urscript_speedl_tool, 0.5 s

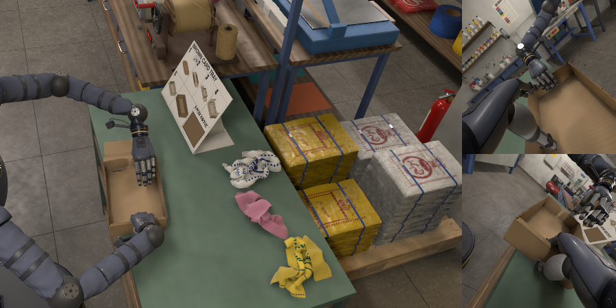R -173 1413 954, -9 98 18, -36 -20 91, 2, tips 17 52 121, 21 70 125, 4 68 123, -12 67 120, -27 71 109. L -188 1319 1143, 8 95 -30, -24 31 92, 96, tips 15 12 123, 21 -106 124, 4 -107 125, -12 -107 122, -28 -105 102. Base. Camera 2270, 8 72 69, 99 -11 0

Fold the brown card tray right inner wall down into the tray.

speedl(in_tool([0.000, 0.000, 0.000, 0.00, 0.00, 0.00]), a=5) # right
rq_move(255) # right
set_thumb([0.000, 0.000, 0.000]) # right
set_index([0.000, 0.000, 0.000]) # right
set_middle([0.000, 0.000, 0.000]) # right
set_ring([0.000, 0.000, 0.000]) # right
set_little([0.000, 0.000, 0.000]) # right
speedl(in_tool([-0.078, -0.153, 0.082, -0.08, 0.06, 0.17]), a=5) # left
rq_move(0) # left
set_thumb([0.000, 0.000, 0.000]) # left
set_index([0.000, 0.000, 0.000]) # left
set_middle([0.000, 0.000, 0.000]) # left
set_ring([0.000, 0.000, 0.000]) # left
set_little([0.000, 0.000, 0.000]) # left
set_base([0.000, 0.000, 0.000])
